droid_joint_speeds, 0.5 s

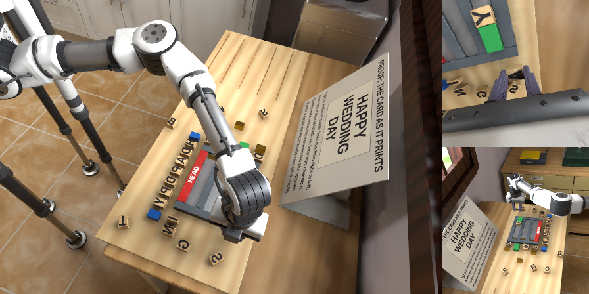R joints -46 100 100 77 -102 -83 -136, 840 82 66, 0 0 -100, 96 28 0, 29. Torso joints 614. Base. Camera 897 -122 710, -28 49 -82, 81 58 7

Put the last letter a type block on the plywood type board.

[0.02, -0.09, 0.08, 0.00, 0.08, 0.08, -0.02, 0.61, 0.002, 0.000, 0.000, 0.000]
